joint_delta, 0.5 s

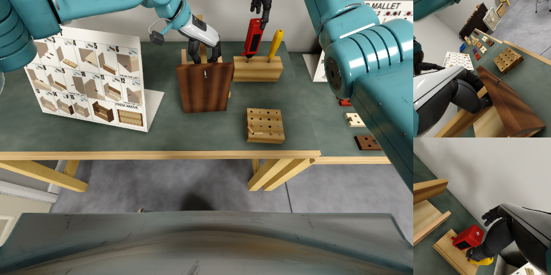R joints 81 3 -27 38 24 -72 7, 724 -164 1043, -1 0 -100, 99 13 -1, 78, tips 15 4 124, 21 104 125, 4 91 125. L joints 98 15 -103 63 122 -50 -51, 574 6 992, 9 1 -100, -7 100 0, 11, tips 16 -31 124, 22 -57 125, 5 -58 124. Torso joints 329. Base. Head 0 62. Camera 125 0 1365, 47 0 -88, 0 -100 0

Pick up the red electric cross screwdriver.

R466490496465486569502490t500505500i500495501m500494500 L500500500500500499500489t505455474i497525487m500520488 B500500500
